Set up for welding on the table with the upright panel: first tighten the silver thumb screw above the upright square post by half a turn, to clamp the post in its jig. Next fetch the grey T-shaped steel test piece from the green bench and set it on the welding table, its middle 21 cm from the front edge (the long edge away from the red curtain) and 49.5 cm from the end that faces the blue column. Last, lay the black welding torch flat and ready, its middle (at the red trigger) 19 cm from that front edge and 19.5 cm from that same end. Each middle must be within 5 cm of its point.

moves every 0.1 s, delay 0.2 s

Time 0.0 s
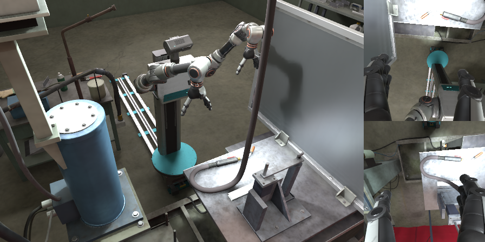C541 R523723530500600501590500545126t500425645i523574647m500574647r477574647e471703586 L606716624500600500411500455126t500576645i523426647m500426647r477426647e608688701

hold
B500500497
B500500490
B501500480
B502500470
B502500461
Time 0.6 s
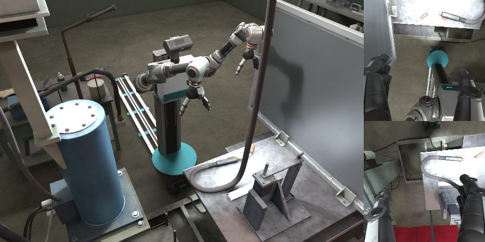C541 R520723529500600501590500543126t500425645i523574647m500574647r477574647e469703586 L605716621500600500410500457126t500576645i523426647m500426647r477426647e608688699

B502500452
B502500444
B503501438
B503501433
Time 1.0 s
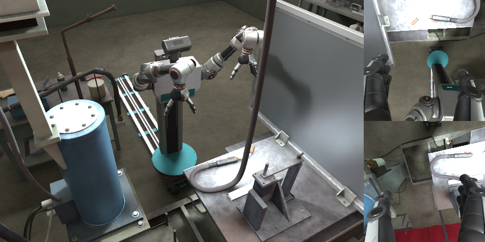C541 R498723525500600501595500530126t500425645i523574647m500574647r477574647e457703588 L594716605500600500405500469126t500576645i523426647m500426647r477426647e608688684

B503500428
B503501424
B504502422
B504501422
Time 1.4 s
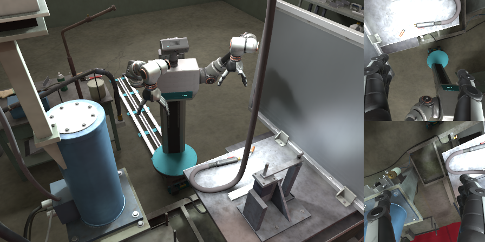C541 R463723525500600501600500509126t500425645i523574647m500574647r477574647e437703595 L574716583500600500400500490126t500576645i523426647m500426647r477426647e604688658

B503501423
B503502425
B503502428
B503502432
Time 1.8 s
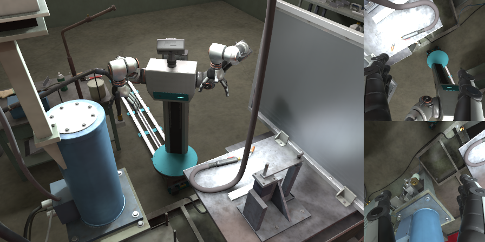C541 R424723534501600501599499485126t500425645i523574647m500574647r477574647e415703609 L545716563500600500401500515126t500576645i523426647m500426647r477426647e593688629

B502502438
B502502444
B502501452
B501501461
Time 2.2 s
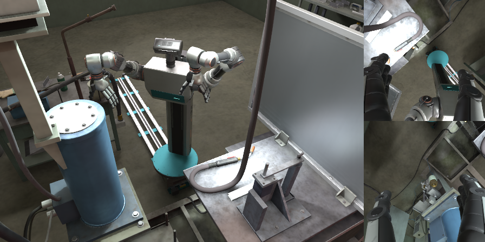C541 R394723549501600500594499465126t500425645i523574647m500574647r477574647e400703624 L519716553500600500406500534126t500576645i523426647m500426647r477426647e579688607

B500501470
B500500479
B500500489
hold
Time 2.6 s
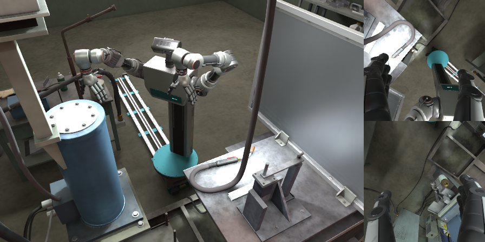C541 R379723561501600500589499455126t500425645i523574647m500574647r477574647e393703635 L504716550500600500411500545126t500576645i523426647m500426647r477426647e568688595

hold
hold
hold
hold
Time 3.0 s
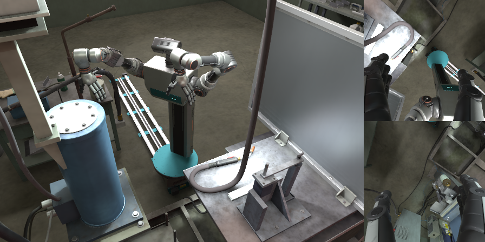C541 R378723562501600500589500454126t500425645i523574647m500574647r477574647e392703637 L503716550500600500411500546126t500576645i523426647m500426647r477426647e566688594

L511503502499490499500t500497500i500503500m500503500r500503500
L524507503499480499500t500491500i500509500m500509500r500509500
L536511503498472499500t500488500i500512500m500512500r500512500
L543513502497465499500t500489500i500511500m500511500r500511500
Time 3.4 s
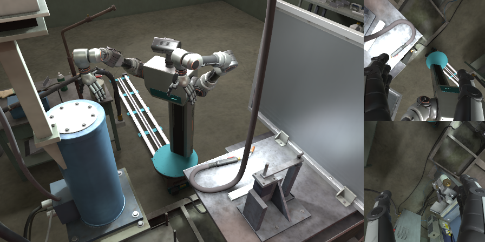C541 R377723562501600501589500454126t500425645i523574647m500574647r477574647e393703637 L505717550501600499407501536126t500574645i523428647m500428647r477428647e568688595

L545512502497463499500t500492500i500511500m500511500r500511500
L544512502497463499500t500493500i500511500m500511500r500511500
L544512502496463499500t500494500i500511500m500511500r500511500
L544512503496463500500t500494500i500511500m500511500r500511500
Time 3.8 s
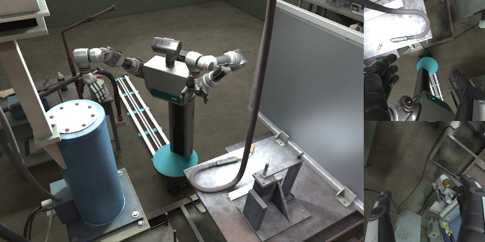C541 R378723562501600500589500454126t500425645i523574647m500574647r477574647e392703637 L524723552503600496401502484102t500562646i523442647m500442647r477442647e581690603

L544513503496463500500t500493500i500511500m500511500r500511500
L545514502496463500500t500492499i500511500m500511500r500511500
L544513502495463500500t500491499i500512500m500512500r500512500
L543512502495464500500t500490500i500512500m500512500r500512500
